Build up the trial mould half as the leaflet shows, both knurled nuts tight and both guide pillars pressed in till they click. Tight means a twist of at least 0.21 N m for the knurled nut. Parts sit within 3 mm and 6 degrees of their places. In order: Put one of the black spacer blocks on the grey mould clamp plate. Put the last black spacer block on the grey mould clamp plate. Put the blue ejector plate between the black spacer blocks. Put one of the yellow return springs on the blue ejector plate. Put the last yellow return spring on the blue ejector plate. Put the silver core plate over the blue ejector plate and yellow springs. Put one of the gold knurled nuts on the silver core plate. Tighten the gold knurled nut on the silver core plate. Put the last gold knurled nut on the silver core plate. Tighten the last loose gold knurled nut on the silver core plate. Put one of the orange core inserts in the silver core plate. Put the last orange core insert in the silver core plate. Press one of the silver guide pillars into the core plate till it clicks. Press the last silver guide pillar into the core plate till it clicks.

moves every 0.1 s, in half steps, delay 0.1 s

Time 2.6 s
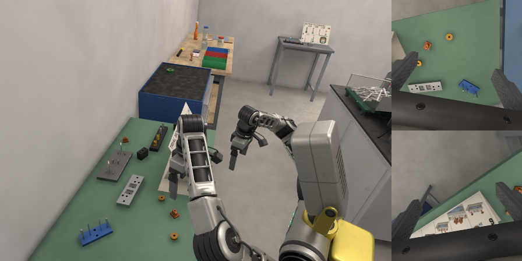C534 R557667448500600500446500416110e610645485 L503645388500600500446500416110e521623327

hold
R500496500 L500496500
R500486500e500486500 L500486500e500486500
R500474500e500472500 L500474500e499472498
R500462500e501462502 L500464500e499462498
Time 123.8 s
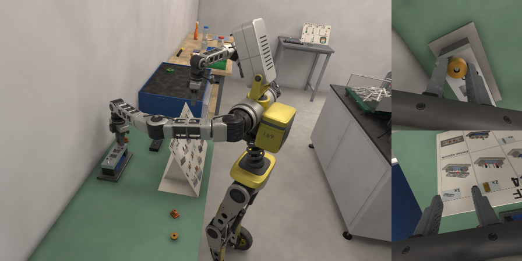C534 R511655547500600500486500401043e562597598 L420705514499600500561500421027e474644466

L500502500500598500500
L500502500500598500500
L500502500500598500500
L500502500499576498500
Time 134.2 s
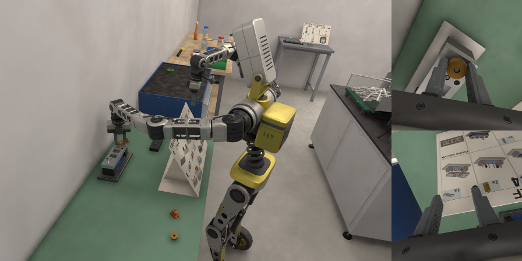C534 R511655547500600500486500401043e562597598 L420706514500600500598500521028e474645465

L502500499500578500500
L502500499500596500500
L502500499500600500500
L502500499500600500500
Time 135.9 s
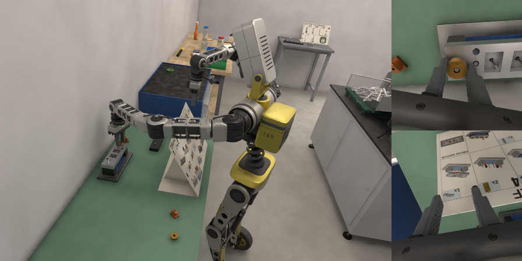C534 R511655547500600500486500401043e562597598 L420706514500600500458500409028e474644466

hold
hold
L500500500500478500500
L500500500500438500500
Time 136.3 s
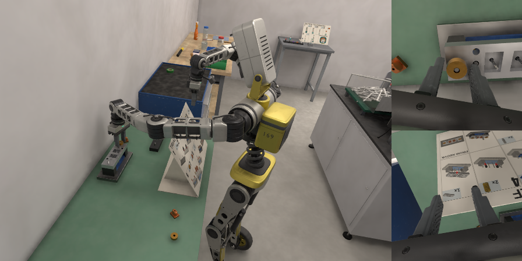C534 R511655547500600500486500401043e562597598 L420706514500600500458500409038e474644466

L500500500500412500500
L500500500500402500500
L500500500500402500500
L500500500500402500500
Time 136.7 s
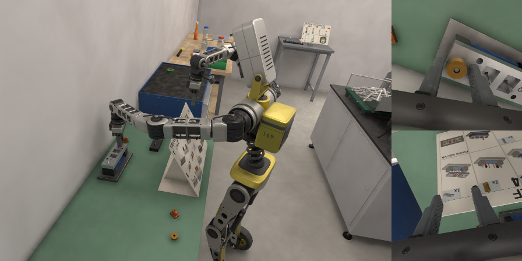C534 R511655547500600500486500401043e562597598 L420706514500600500514500401038e474644466

L500500500500402500500
L500500500500400500500
L500500500500400500500
L500500500500402500500
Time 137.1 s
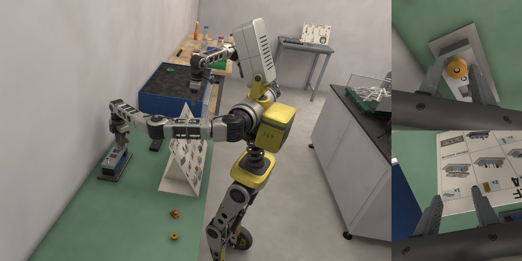C534 R511655547500600500486500401043e562597598 L420706514500600500577500436038e474644466

L500500500500402500500
L500500500500402500500
L500500500500424500462
L500500500500462500500
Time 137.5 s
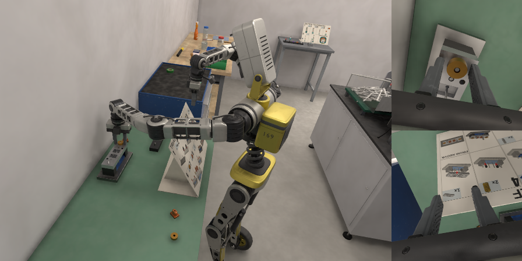C534 R511655547500600500486500401043e562597598 L420706514500600500600500505038e474645466

hold
hold
L500500500500524500500
L500500500500562500500
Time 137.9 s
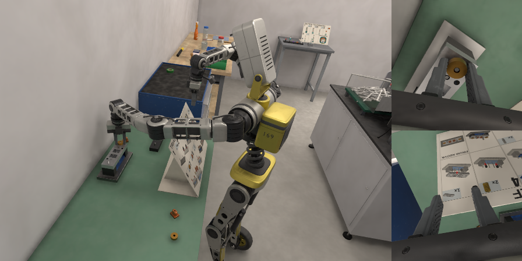C534 R511655547500600500486500401043e562597598 L420706514500600500598500522028e474645466

L500500500501590502500
L500500500501598502500
L500500500500598500500
L500500500500598500500
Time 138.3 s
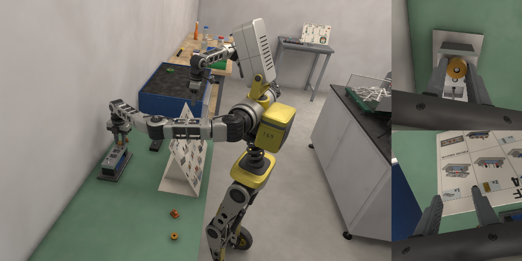C534 R511655547500600500486500401043e562597598 L420706514500600500594500465028e474644465

L500500500500598500500
L500500500500598500500
L500502500500600500500
L500502500501600502500
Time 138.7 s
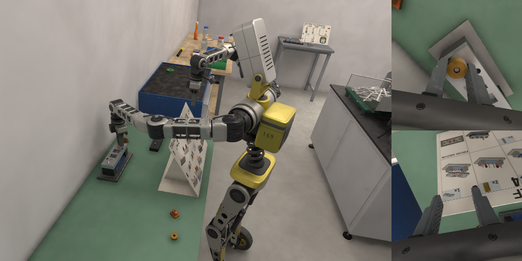C534 R511655547500600500486500401043e562597598 L420706514500600500546500411028e474644466

L500502500501598502500
L500502500500598500500
L500500500500576500500
L500500500500538500500
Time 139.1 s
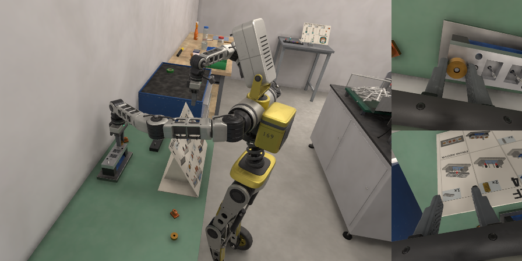C534 R511655547500600500486500401043e562597598 L420706514500600500483500401028e474644466

hold
hold
L500500500500500500514
L500500500500500500510
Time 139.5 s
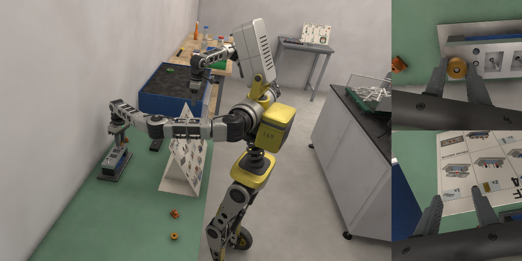C534 R511655547500600500486500401043e562597598 L420706514500600500458500409028e473644466

hold
hold
L500500500500492500500
L500500500500458500500
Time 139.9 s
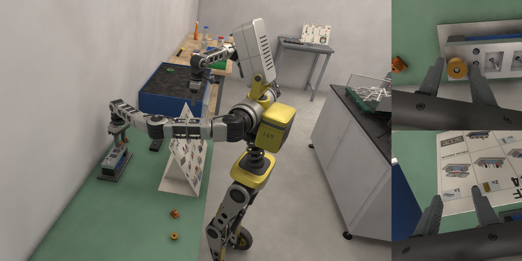C534 R511655547500600500486500401043e562597598 L420706514500600500458500409038e473644466

L500500500500422500500
L500500500500406500500
L500500500500402500500
L500500500500400500500
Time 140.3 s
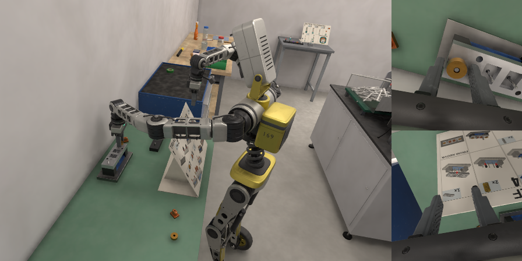C534 R511655547500600500486500401043e562597598 L420706514500600500505500400038e474644466

L500500500500402500500
L500500500500402500500
L500500500500402500500
L500500500500402500500
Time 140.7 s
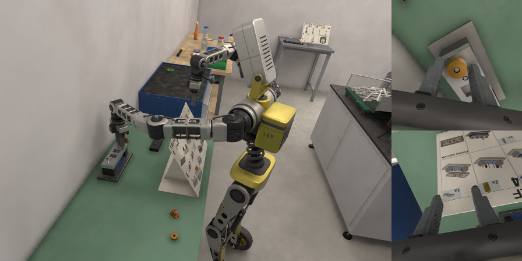C534 R511655547500600500486500401043e562597598 L420706514500600500571500429038e474644466

L501500502500402500500
L501502502500400500500
L500502500500408500462e501492497
L500500500500442500500
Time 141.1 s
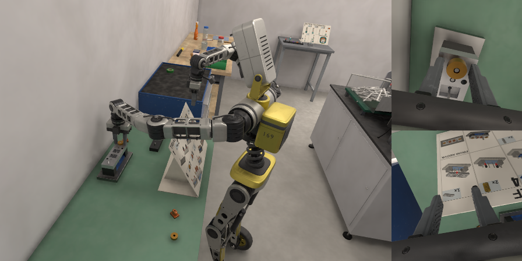C534 R511655547500600500486500401043e562597598 L420706514500600500600500496038e474645466

hold
L500498500
L500498500500508500500
L500498500500542500500
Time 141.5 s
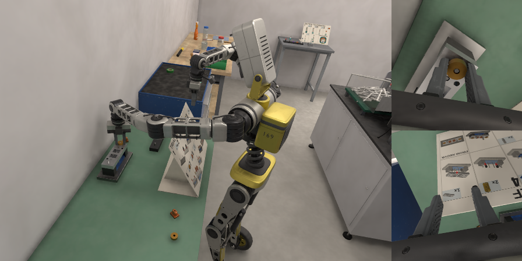C534 R511655547500600500486500401043e562597598 L420706514500600500598500521026e474644466

L499498498500578500500
L499498498501594502500
L499498498501598502500
L499498498500598500500
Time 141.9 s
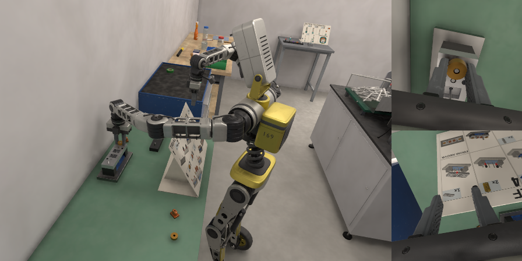C534 R511655547500600500486500401043e562597598 L420706514500600500596500474026e473643466

L499498498500598500500
L499498498500598500500
L499496498500598500500
L499496498500600500500
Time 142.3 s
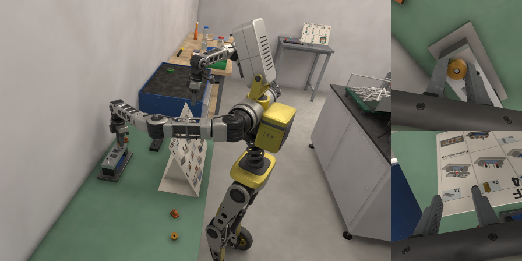C534 R511655547500600500486500401043e562597598 L420706514500600500554500416026e473643466

L500496500500600500500
L500496500500598500500
L500498500500592500500
L500498500500558500500
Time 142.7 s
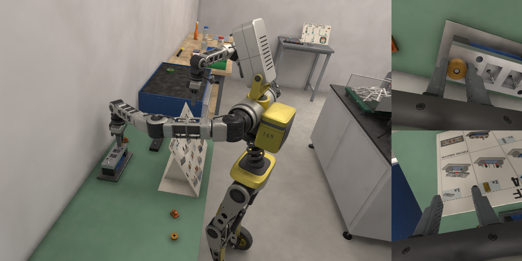C534 R511655547500600500486500401043e562597598 L420706514500600500483500401026e473643466

hold
hold
hold
L500498500500502500500
L500498500500502500515
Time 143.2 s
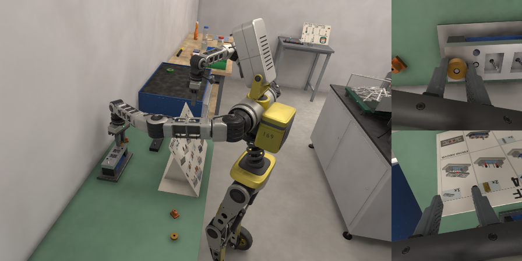C534 R511655547500600500486500401043e562597598 L420706514500600500459500409026e473643466

L500498500501502502512
hold
hold
L500500500499494498500
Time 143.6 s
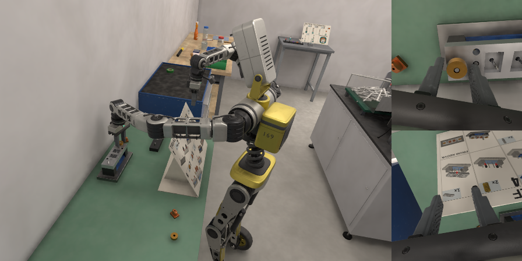C534 R511655547500600500486500401043e562597598 L420706514499600501458500409038e473643465

L500500500499458498500
L500500500500420500500
L500500500500404500500
L499500498500408500462
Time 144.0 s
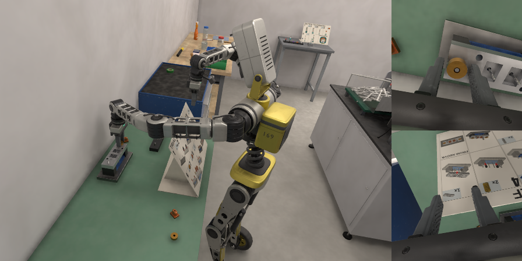C534 R511655547500600500486500401043e562597598 L420706514500600500496500400038e473643466

L500502500500442500500
L502502499500478500500
hold
L500502500500508500500
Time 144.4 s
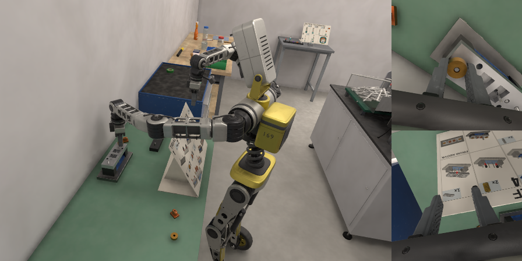C534 R511655547500600500486500401043e562597598 L420706514500600500532500405026e473643466

L500502500500542500500
L500500500500572500500
L500500500500556500500
hold
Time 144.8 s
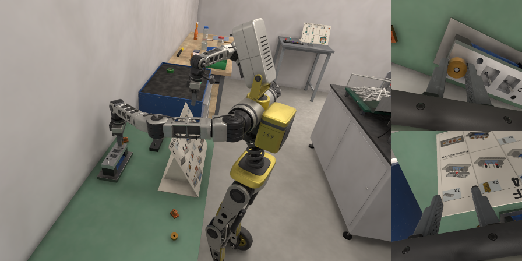C534 R511655547500600500486500401043e562597598 L420706514500600500500500400026e473643466

hold
hold
L502500499500504500515
hold
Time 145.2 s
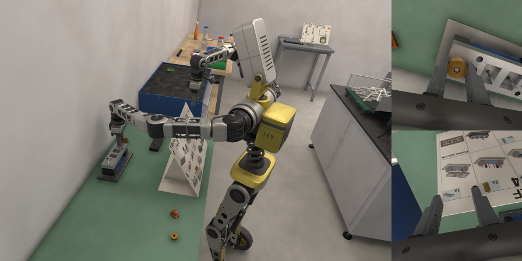C534 R511655547500600500486500401043e562597598 L420706514500600500497500400026e473643466

L499500498
hold
L500486500
L502462499
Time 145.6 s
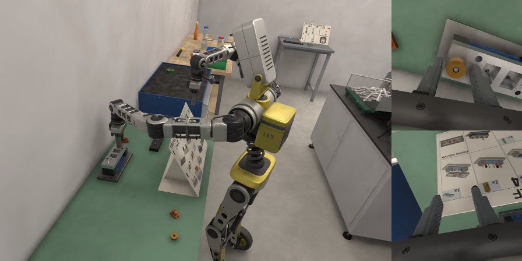C534 R511655547500600500486500401043e562597598 L420706514500600500495500400041e473643465

L506452480500498500518
L514464444500494500500
L522484412500492500500
L526502400500492500500
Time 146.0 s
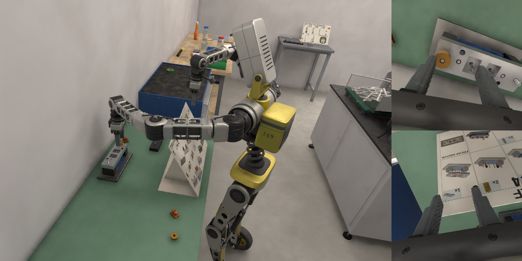C534 R511655547500600500486500401043e562597598 L422698506499600500498500400059e473640457

L528514396500492500500
L528520399501492497500
L527520397501490497500
L527518397500490500500
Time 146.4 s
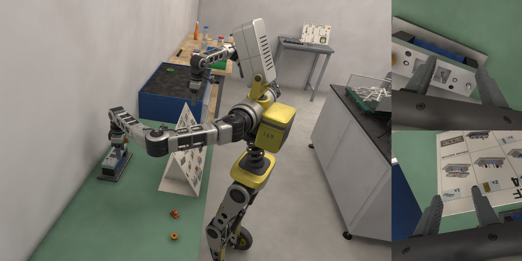C534 R511655547500600500486500401043e562597598 L428700484500600500504500400059e477640434

L527516397500492500500
L529518398499492498500
L536520401499492498500
L544520405499490498500
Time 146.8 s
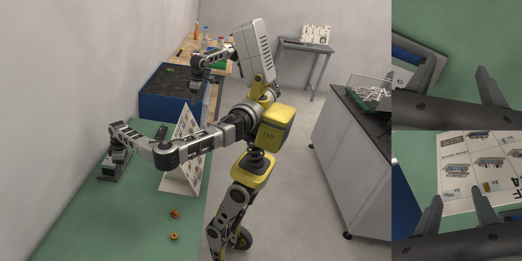C534 R511655547500600500486500401043e562597598 L433704464499600500510500401059e486639416

L551518410500490500500
L555518412500490500500
L560520416500492500500
L565520420500492500500
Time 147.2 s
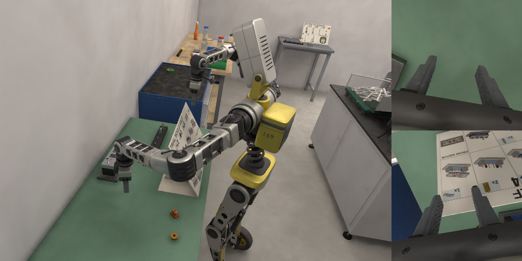C534 R511655547500600500486500401043e562597598 L445708441499600500518500402059e500636401

L574520426502490499500
L580520432501490497500e575472461
L585522436499492498500e580474465
L586520438500492500500e580472473
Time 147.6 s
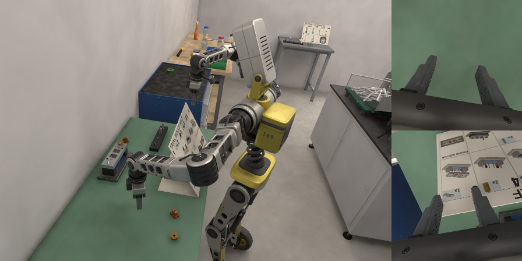C534 R511655547500600500486500401043e562597598 L462713426500600500525500403059e515630391

L588518437500490500500e581466479
L588518437499490498500e580468484
L584516439500492500500e577472491
L583516440500492500500e573472496
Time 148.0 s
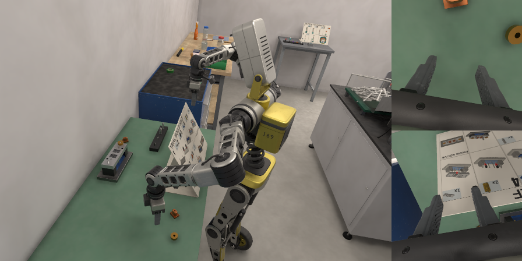C534 R511655547500600500486500401043e562597598 L480717412499600500531500405059e533623386

L578516443499492498500e564474499
L565514453499494498500
L546512468500496500500
L526508481
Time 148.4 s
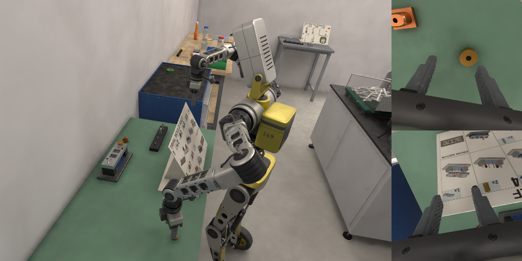C534 R511655547500600500486500401043e562597598 L496720401500600500536500407059e547618386

L513502491500498500500
L505500497
L502500499
hold
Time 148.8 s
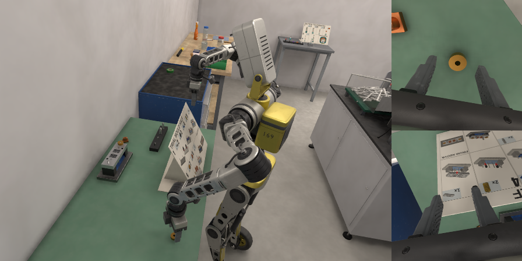C534 R511655547500600500486500401043e562597598 L498721399499600500537500407059e550616386

hold
L499514498
L499526498501500497500
L499528498
L500522500500500500500
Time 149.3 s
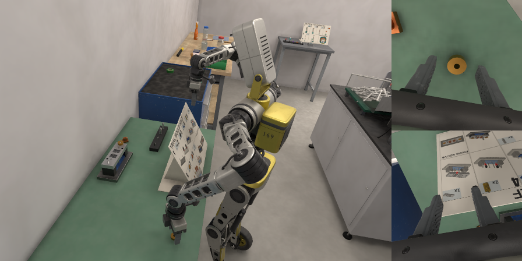C534 R511655547500600500486500401043e562597598 L498724398500600500537500407059e548618386

hold
L500502500
hold
L500500500500500500460
